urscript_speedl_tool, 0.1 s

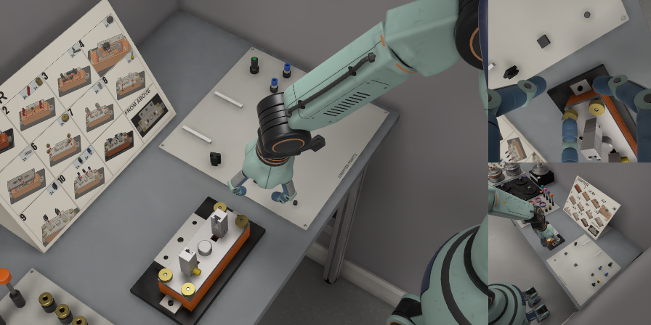R 33 1027 690, -11 97 22, -13 21 -97, 56, tips 0 -36 147, 31 18 147, -31 18 147. Base. Camera 1153, 0 81 58, 100 0 0

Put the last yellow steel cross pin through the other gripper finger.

speedl(in_tool([0.019, -0.106, 0.043, 0.01, 0.41, 1.29]), a=5)
rq_move(154)
set_thumb([0.000, 0.000, 0.000])
set_index([0.000, 0.000, 0.000])
set_middle([0.000, 0.000, 0.000])
set_base([0.000, 0.000, 0.00])
